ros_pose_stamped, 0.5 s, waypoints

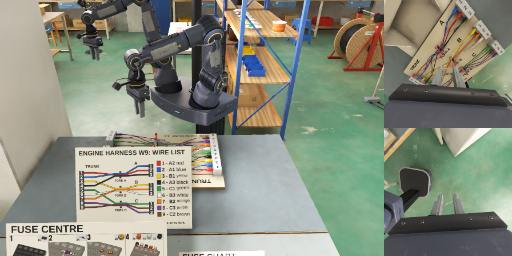R 304 -504 331, 0 0 -100, 26 -97 0, 23. L 503 187 302, 0 0 -100, -15 -99 0, 23. Base. Camera 1110 1080 878, -61 -60 -52, -70 72 0
right_pose: {position: {x: 0.3035, y: -0.5043, z: 0.3308}, orientation: {x: -0.991, y: -0.132, z: -0.002, w: 0.002}}
right_gripper: {position: 0.0235}
left_pose: {position: {x: 0.5034, y: 0.1867, z: 0.3020}, orientation: {x: 0.997, y: -0.074, z: -0.002, w: 0.000}}
left_gripper: {position: 0.0235}
base: {forward: 0.0000, left: 0.0000, turn_left: 0.000}

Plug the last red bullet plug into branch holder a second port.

finished: true
